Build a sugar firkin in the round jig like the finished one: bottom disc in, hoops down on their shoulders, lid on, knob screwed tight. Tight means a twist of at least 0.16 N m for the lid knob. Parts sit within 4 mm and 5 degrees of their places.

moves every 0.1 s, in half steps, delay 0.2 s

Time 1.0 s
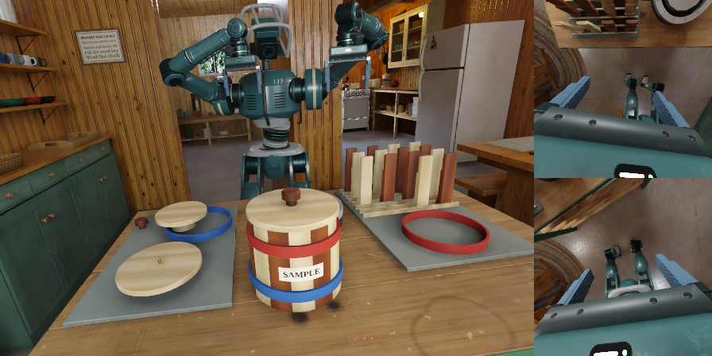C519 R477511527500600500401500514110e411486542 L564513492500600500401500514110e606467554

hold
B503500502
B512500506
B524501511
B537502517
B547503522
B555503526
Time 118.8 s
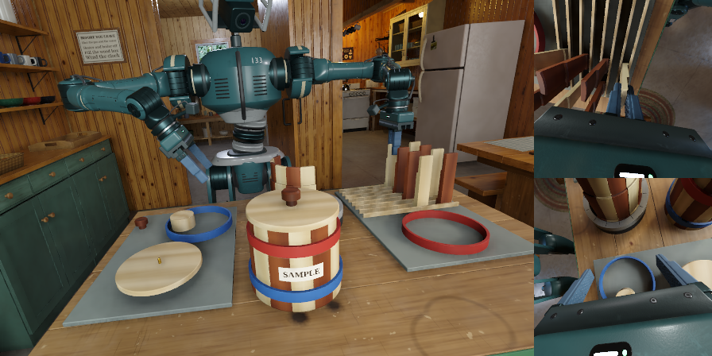C519 R458554424554584506510500401110e365500463 L594562467500600500488500599008e609499541

hold
L500496500
L500490500
L499482498
L497476500
L497468500
L497460500
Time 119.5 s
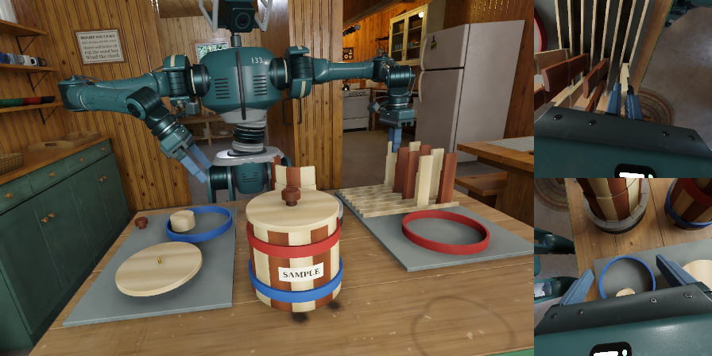C519 R458554424554584506510500401110e365500463 L593559467500600500488500599008e609499541

L484446499500498500500
L466440497500494500500
L439460494500490500500
L421486493500488500500
L414500493500488500500
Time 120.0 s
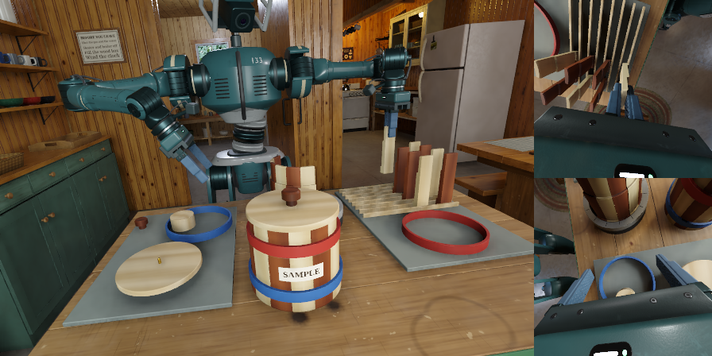C519 R458554424554584506510500401110e365500463 L586546467500600499484501599008e610497538

L412502494501488502500
L412502494501486502500e499470444
L413500492500486500500
L414500490498486501500e491462430
L413504489500488503500
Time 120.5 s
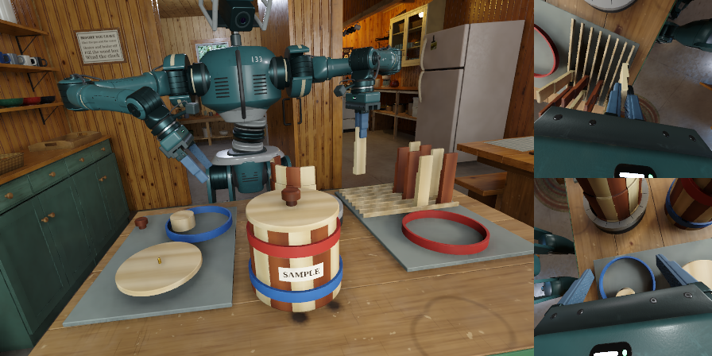C519 R458553424554584506510500401110e365498463 L563546465501600500473500596008e610491524

L412500487500488503500e476462416
L412500487500486500500
L412496484500486500500
L411498483501486502500e453466411
L415500478500486503500
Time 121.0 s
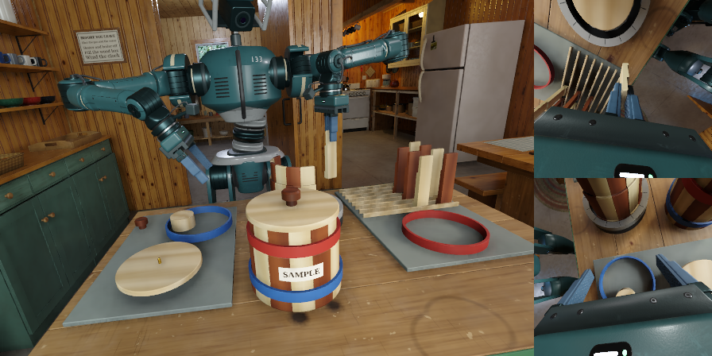C519 R458554424554584506510500401110e365499463 L539547461501600500461500592008e603481500

L419498472498486501500
L419500467500488500500
L424502463500488500500
L437502467501490502500
L454502474
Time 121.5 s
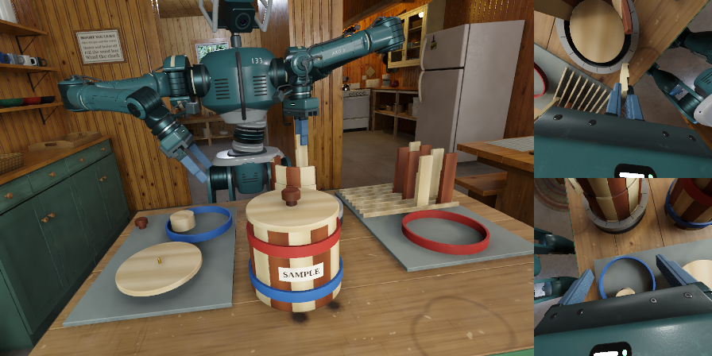C519 R458554424554584506510500401110e365500463 L518547454501600500450500587008e586476478

L468504476498498501500e467494472
L474508477
L482512481
L489516488
L496514495
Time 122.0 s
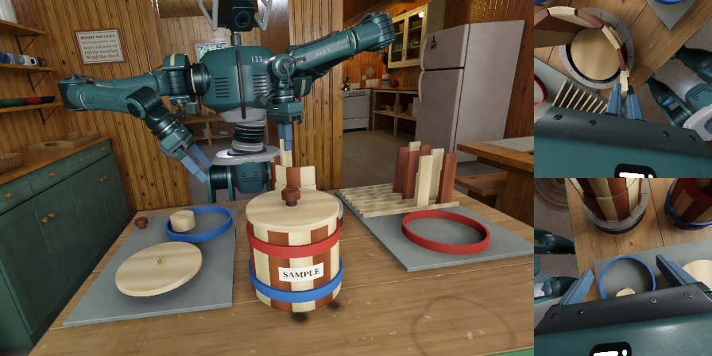C519 R458554424554584506510500401110e365499463 L509548448500600500448500585008e579475471

L499512498
hold
hold
hold
hold
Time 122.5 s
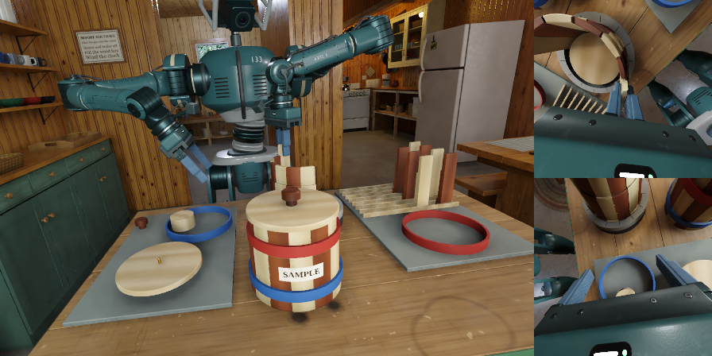C519 R458554424554584506510500401110e365499463 L508551447500600500448500585008e577477469

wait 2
L502502499
hold
L502504499
L500504497
L500506497502498499500
L500506500
L501506502500500500500
